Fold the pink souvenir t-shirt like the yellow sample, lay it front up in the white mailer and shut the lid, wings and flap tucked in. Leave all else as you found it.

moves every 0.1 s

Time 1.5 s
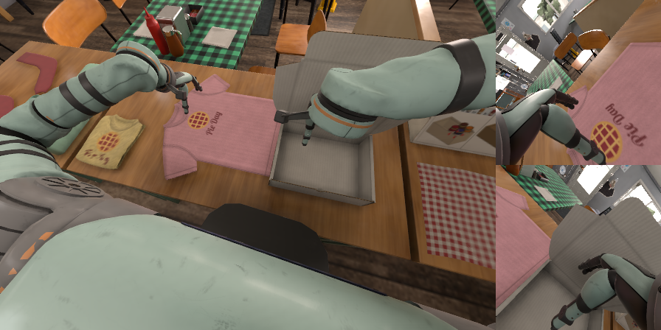C567 R534586308500600500531500595081t513490603i518589604m503589605e597519274 L452601348501600501469501405081t513510603i518411604m503410605e381566287 E518559

R501499499 L501498499
B498503500
B494510500
B489520500
B483529500
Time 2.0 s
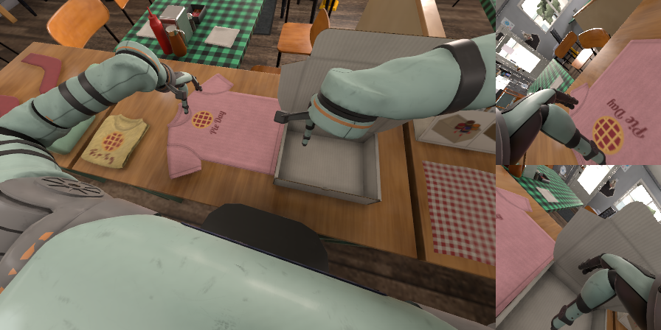C567 R534586308499600500531500595081t513490603i518589604m503589605e597519274 L451601348500600500469500405081t513510603i518411604m503410605e381565287 E518559

B478537500
R495497498 L495499498 B474545501
B471550501
B469554500
B468556500
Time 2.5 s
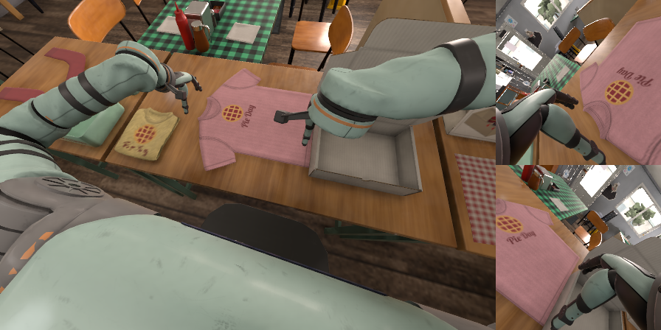C567 R534586308500600500530500595081t513490603i518589604m503589605e600519274 L451601348501600500469501405081t513510603i518411604m503410605e384565288 E518559

B468555501
B469553501
B471549500
B475543500
B479536501
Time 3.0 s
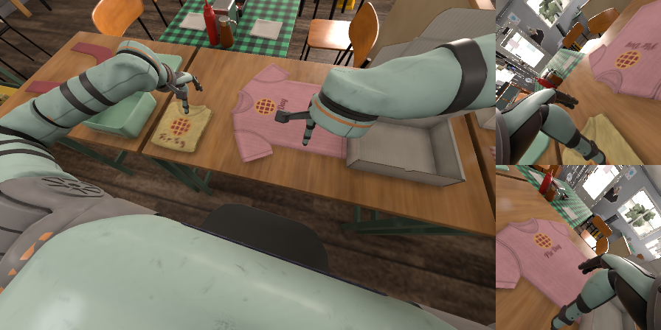C567 R535585308500600500530500595081t513490603i518589604m503589605e601519274 L452601348501600501469501405081t513510603i518411604m503410605e385566288 E518559

B484528501
B489518500
B495508500
hold
hold
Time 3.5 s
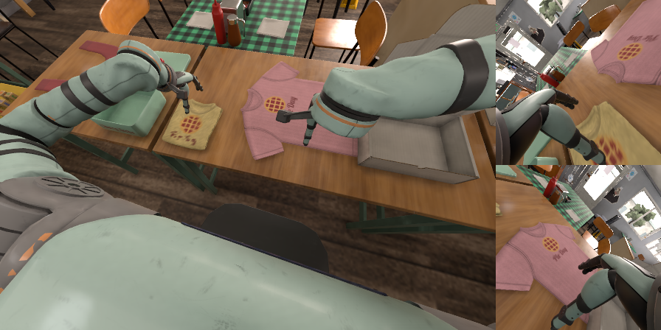C567 R535586308500600500531500595081t513490603i518589604m503589605e598519273 L452601348500600500469501405081t513510603i518411604m503410605e382566288 E518559

hold
hold
hold
hold
hold
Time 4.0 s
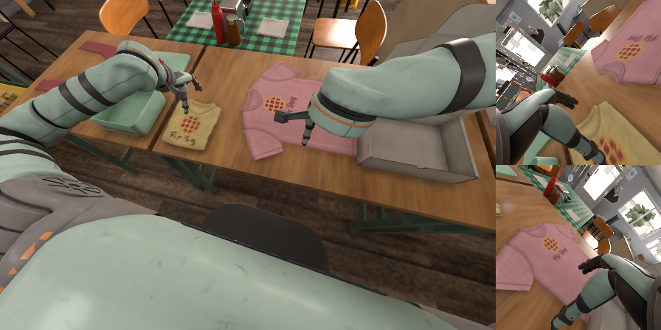C567 R534586308500600500531500595081t513490603i518589604m503589605e597519274 L452601348501600500469501405081t513510603i518411604m503410605e381565287 E518559

hold
E495496
E475482
E449464
E433453
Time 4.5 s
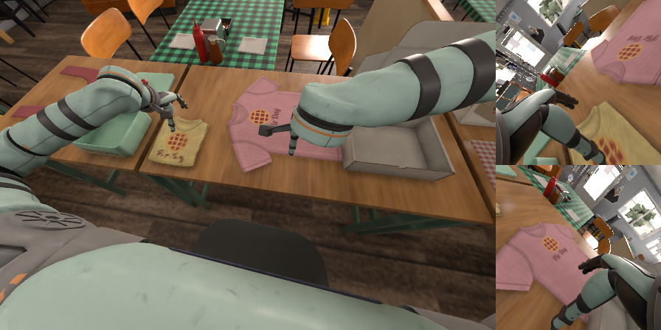C562 R524587310500600500518500598081t513490603i518589604m503589605e590520284 L437603339501600500481501402081t513510603i518411604m503410605e375567270 E510554

E438457
hold
hold
hold
hold
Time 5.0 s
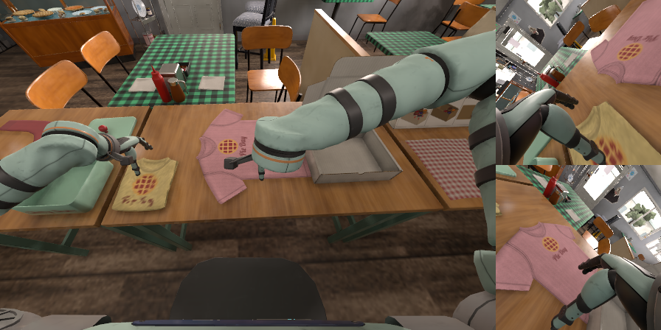C556 R509590311500600500500500600081t513490603i518589604m503589605e579523297 L418605325500600501499501400081t513510603i518411604m503410605e369570245 E500547

hold
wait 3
R500500497499501501500
R499501494496501502500e501500500
R498503491493502504500e502501500
R497506487490504506500e502502500
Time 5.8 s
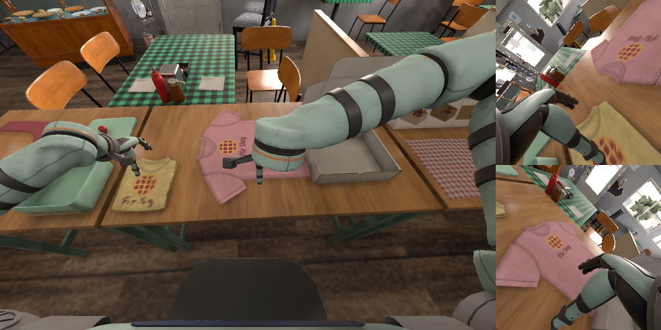C556 R508591308495600492503508600081t513490603i518589604m503590605e579522297 L418605324500600500499500400081t513510603i518411604m503410605e369569245 E500547

R495507483486506508500e503502500
R493506479483509510500e504501500
R491506474480511512500e504504500
R488503471476513514500e505503499
R485498469473517516500e506501498
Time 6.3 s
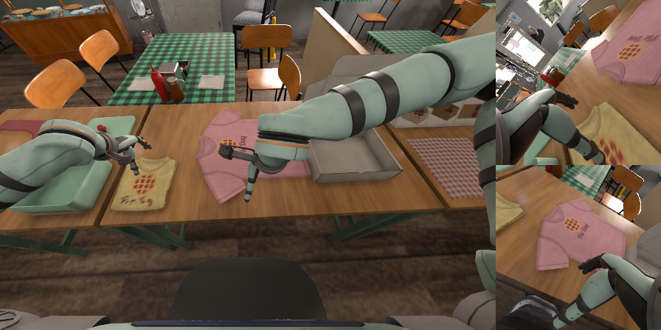C556 R501594294469586460517546587081t513490603i518589604m503590605e581523297 L418605324500600501499501400081t513510603i518411604m503410605e369569245 E500547

R481494467469521517500e506503499
R478489467466525517500e506503499
R475481472463529517500e507505499
R472473479460533518500e508503498
R471468487457537517500e509506499
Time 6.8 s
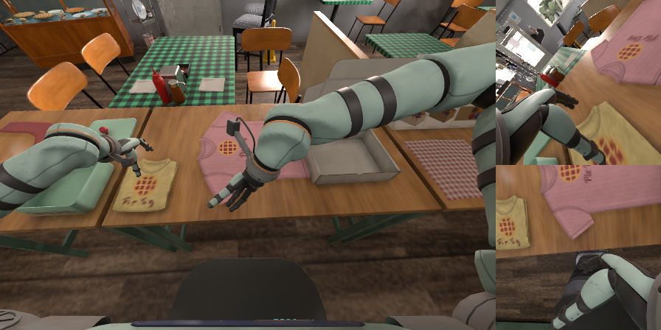C555 R485584280420534450525594523081t513490603i518589604m503590605e584525297 L418606325500600501499501400081t513510603i518411604m503410605e369570245 E500547

R471462499455541516500e509508499
R473460512452544516500e510507498
R477457529450548518500e512508497
R487457546451550521500e518514496
R502459559454551525500
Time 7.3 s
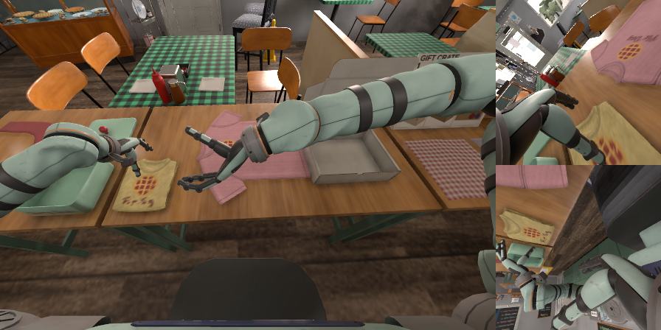C555 R472560298405486529470572437081t513490603i518589604m503590605e589528295 L418606325501600501499501400081t513510603i518411604m503410605e370571246 E500547

R516463568455551528500
R528475571451550531500e521538496
R537489570445548533500
R544506564442547534500
R551522555443546533500
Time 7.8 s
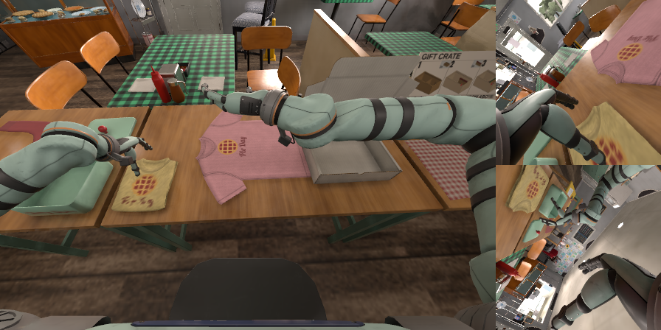C556 R493555337472523593406475478081t513490603i518589604m503590605e599545292 L418605325500600501499501400081t513510603i518411604m503410605e369570245 E500547

R556534541447544531500
R557542527451542529500e508539491
R555545514455540525500e507538490
R552545504460538520500e505533489
R547542495465535516500e505528488
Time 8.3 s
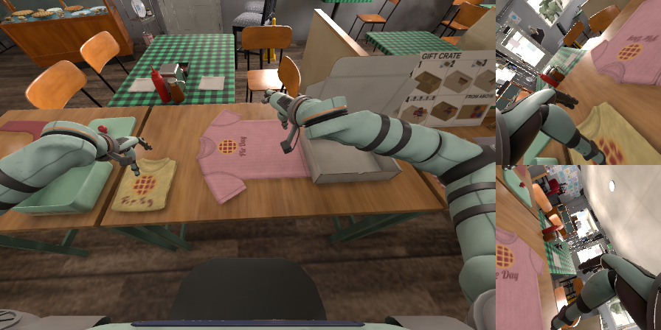C556 R523582346504587550447459574081t513490603i518589604m503590605e604564287 L418605325500600501499501400081t513510603i518411604m503410605e369570245 E500547

R541537489470531513500e504525488
R536532486474526510500e504522489
R531526485478522507500e503518490
R525520486482518504500e502515492
R519515487486515503500e501511493
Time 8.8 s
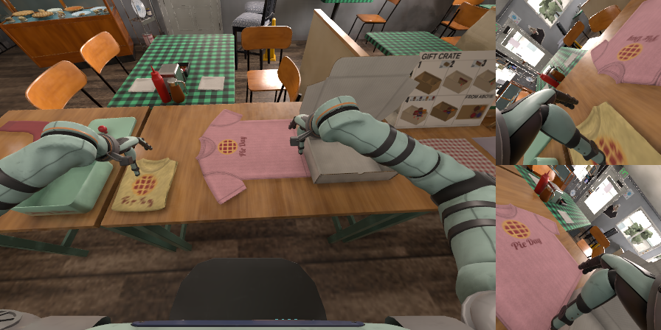C556 R540598338501600508489492599081t513490603i518589604m503590605e607575280 L418605325500600501499501400081t513510603i518411604m503410605e369570245 E500547

R514511490491511502500e501508495
R509506493494506501500e500505497
R505502496497503500500e499503499
hold
R500499499
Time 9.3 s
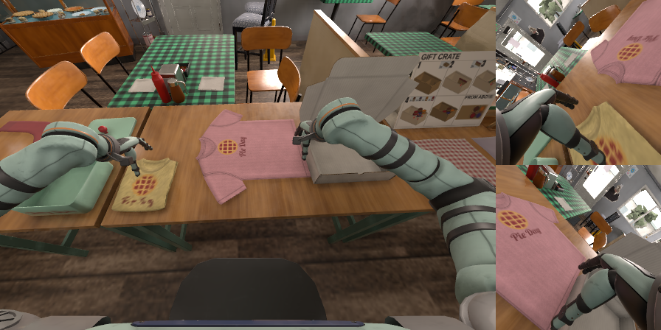C555 R543601335500600500498500600081t513490603i518589604m503590605e607578278 L418605325500600501499501400081t513510603i518411604m503410605e369570245 E500547

hold
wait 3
R501497498
hold
hold
hold
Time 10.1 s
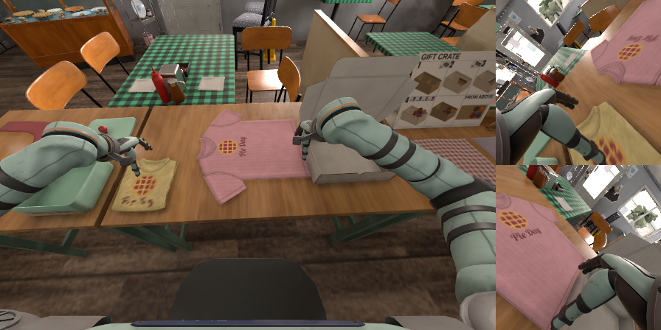C555 R543600335500600500498500600081t513490603i518589604m503590605e607578278 L418605325500600501499501400081t513510603i518411604m503410605e369570245 E500547

R504502502t500505501i500495501m500494500 L513499504t500495501i500505501m500506500
R507505504t500511501i500489501m500489500 L526500510t500489501i500511501m500511500
R509508506t500511501i500488501m500488500 L531501512t500489501i500512501m500512500
R508508506t500512500i500489500m500488500 L530503511t500488500i500511500m500512500
R507508504t500503500i500499500m500499500 L528504510t500497500i500501500m500501500
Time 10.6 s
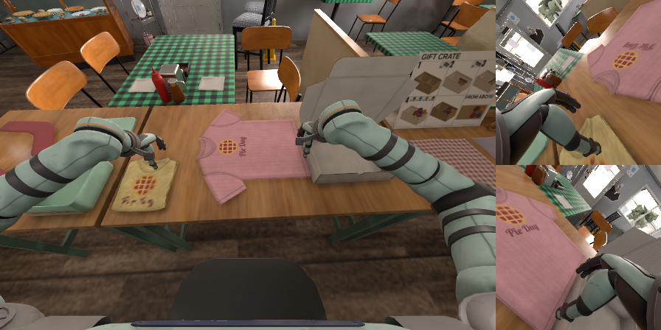C556 R546604338500600500498500600062t513502605i518576606m503577605e608579276 L430607330500600500499500400062t513498605i518424606m503424605e375576257 E500547

R506508503t500514500i500492500m500496500 L526503509t500486500i500508500m500504500
R506508503t500504500i500497500m500496500 L525504508t500497500i500503500m500504500
R506509503 L523505508t500498500
R505510503t500507499i500495499m500496499 L519506507t500494500i500504500m500503500
R504510503t500499500i500499500m500499500 L517505506t501483498i500510499m500505499
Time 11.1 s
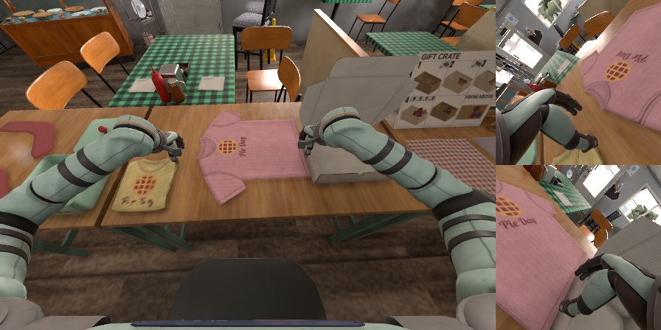C556 R549610340500600500498500600048t513510605i518570605m504571605e609582274 L443610335500600500499500400049t513491605i518430606m504429605e384582267 E500547

R503511502 L515506505t500498500i500502500m500502500
R502512501i500502500 L514508504t500507500i500496500m500499500
R503511501500500500500 L513510504500499500500
R504511502 L513511504
R504512502 L512512504501499500500
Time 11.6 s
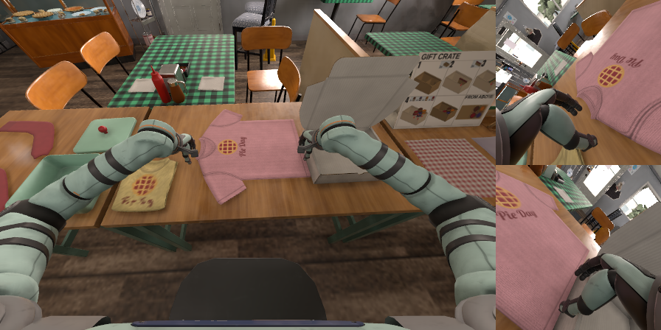C556 R551617342500600500498500600050t513508605i518570605m504571605e609585272 L451616338500600500500500400049t513491605i518430606m504429605e391587272 E500547

R503513501 L511513503
R502513501 L509514502
R501514501 L508515502
R501515501 L506516501500499500500
R500513501 L505515500
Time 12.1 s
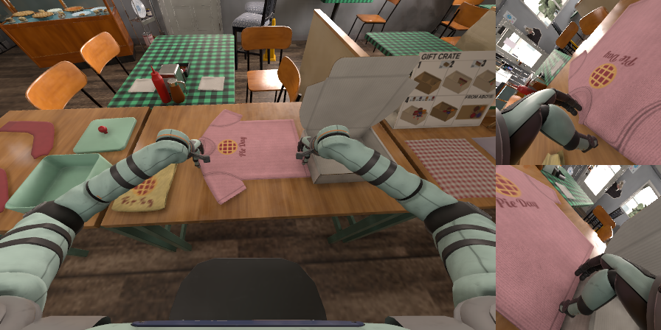C556 R552625343500600500498500600050t513508605i518570605m504571605e608589269 L456625340500600500501500400050t513492605i518429606m504429605e396592273 E500547

R500507500 L503508500
L501501499
R500499499
hold
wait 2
L500498499
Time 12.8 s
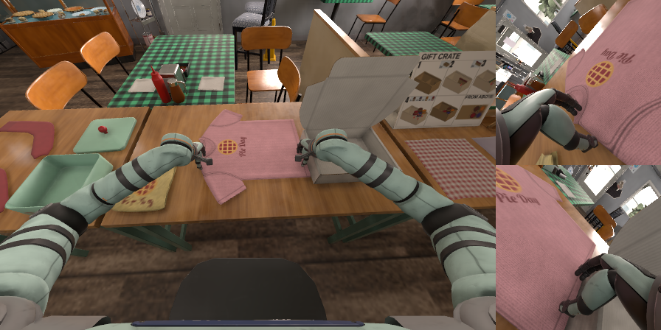C556 R552628343500600500498500600050t513508605i518570605m504571605e607590269 L456627340500600500501500400050t513492605i518429606m504429605e397594272 E500547

L500497498
R499498499
hold
hold
hold
R501501500 L500501500
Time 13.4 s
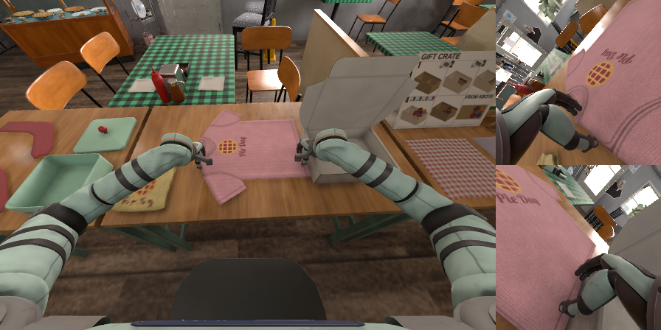C556 R552628343500600500498500600050t513508605i518570605m504571605e607590269 L456627340500600501501501400050t513492605i518429606m504429605e397593272 E500547

R502503500 L501504500
R502504499 L502505500
R501504499 L502505499
R501504500 L502506499
R501504499 L502505500
